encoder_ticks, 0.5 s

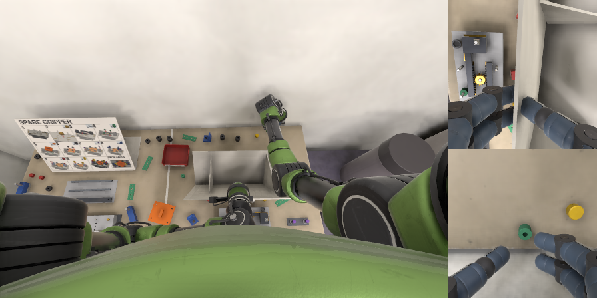R joints 0 17 65 -41 -78 -82, 587 -288 69, 11 0 -99, -5 100 -1, 23, tips 0 -21 146, 12 20 147, -12 19 147. L joints -87 -14 131 -51 -101 -116, 202 -55 266, 17 -1 -98, 98 -9 17, 0, tips 0 5 143, 12 -8 146, -12 -7 146. Torso joints 844. Base. Head -4 67. Camera 90 -5 965, 39 -3 -92, -7 -100 0
2043,2241,2785,1579,1166,1112,23,0,-21,146,12,20,147,-12,19,147,1055,1884,3541,1471,896,730,0,0,5,143,12,-8,146,-12,-7,146,844,0,0,2048,2001,2807

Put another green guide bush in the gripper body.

2044,2297,2605,1560,1256,1199,23,0,-21,145,12,20,147,-12,20,147,1059,1885,3538,1474,898,729,0,0,-18,129,12,15,134,-12,18,131,844,0,0,2048,2001,2807
